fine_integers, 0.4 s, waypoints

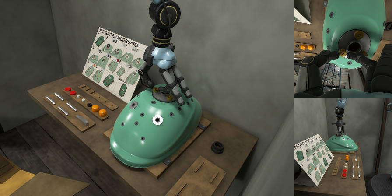R 688 -95 211, 0 -1 -100, 9 -100 1, 19, tips 0 -23 158, 30 122 160, 0 20 160, -30 124 158. Base. Camera 148 -490 626, 64 52 -57, 66 -74 7
68807,-9526,21088,31310,1444,-33,1913,0,-2270,15788,3034,12165,15978,0,1973,15969,-3034,12360,15806,0,0,0

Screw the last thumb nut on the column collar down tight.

68940,-9675,21088,28068,14014,-55,1891,0,-2251,15794,3034,12565,15578,0,1984,15961,-3034,12472,15734,-27,-1,-3
